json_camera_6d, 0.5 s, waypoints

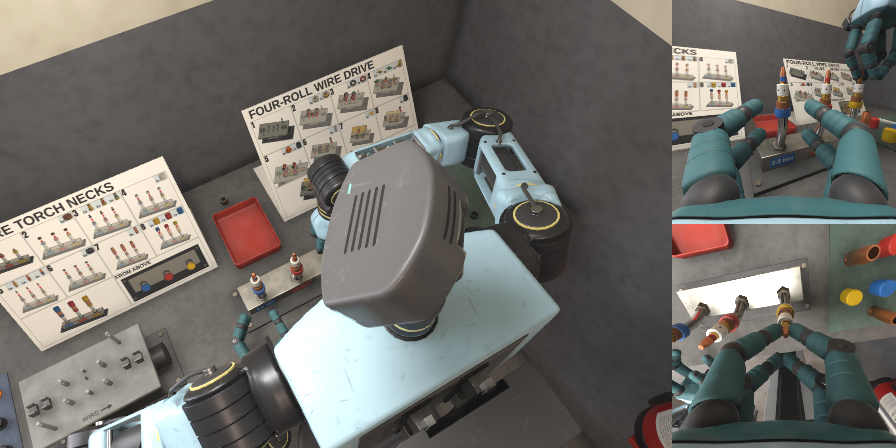R -2 39 1014, 2 50 87, 94 -29 15, 4, tips 18 -8 131, 19 12 131, -19 5 130, -19 -6 130. L -152 192 1001, -11 -95 30, 99 -11 4, 42, tips 19 29 131, 19 -30 132, -19 -29 131, -19 29 131. Base. Camera 1079, -2 -50 -86
{"right": {"position": [-0.002, 0.039, 1.014], "rotation": [-0.332, -0.814, 0.477, 0.943, -0.294, 0.154], "gripper": 0.004, "thumb": [0.018, -0.008, 0.131], "index": [0.019, 0.012, 0.131], "middle": [-0.019, 0.005, 0.130], "ring": [-0.019, -0.006, 0.130]}, "left": {"position": [-0.152, 0.192, 1.001], "rotation": [0.003, -0.302, -0.953, 0.994, -0.107, 0.037], "gripper": 0.042, "thumb": [0.019, 0.029, 0.131], "index": [0.019, -0.030, 0.132], "middle": [-0.019, -0.029, 0.131], "ring": [-0.019, 0.029, 0.131]}, "base": [0.000, 0.000, 0.000]}

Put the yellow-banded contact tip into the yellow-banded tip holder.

{"right": {"position": [-0.011, 0.041, 1.014], "rotation": [0.105, -0.863, 0.495, 0.994, 0.082, -0.067], "gripper": 0.000, "thumb": [0.018, 0.002, 0.127], "index": [0.018, -0.008, 0.122], "middle": [-0.019, -0.009, 0.123], "ring": [-0.019, 0.007, 0.123]}, "left": {"position": [-0.152, 0.192, 1.001], "rotation": [0.003, -0.302, -0.953, 0.994, -0.107, 0.037], "gripper": 0.042, "thumb": [0.019, 0.029, 0.131], "index": [0.019, -0.029, 0.131], "middle": [-0.019, -0.028, 0.131], "ring": [-0.019, 0.029, 0.131]}, "base": [0.000, 0.000, 0.000]}
